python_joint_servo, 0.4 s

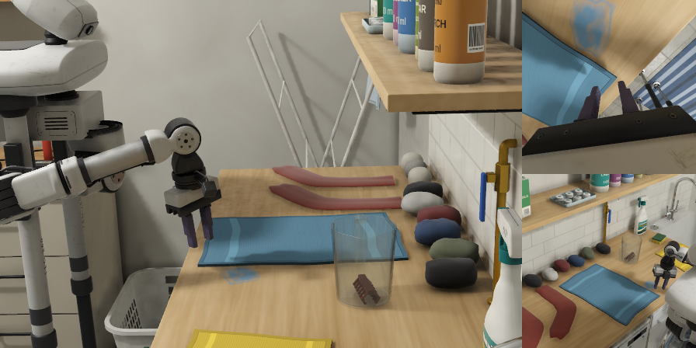R joints 109 94 -69 125 -71 98 -119, 513 -251 64, 9 9 -99, -67 -74 -13, 33. Torso joints 568. Camera 747 -1779 628, -6 96 -27, 100 6 -4
arm.servo_j([1.905, 1.645, -1.210, 2.179, -1.239, 1.705, -2.072])
arm.gripper.move(0.033)
torso.move(0.568)

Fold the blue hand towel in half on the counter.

arm.servo_j([1.912, 1.640, -1.214, 2.188, -1.236, 1.708, -2.073])
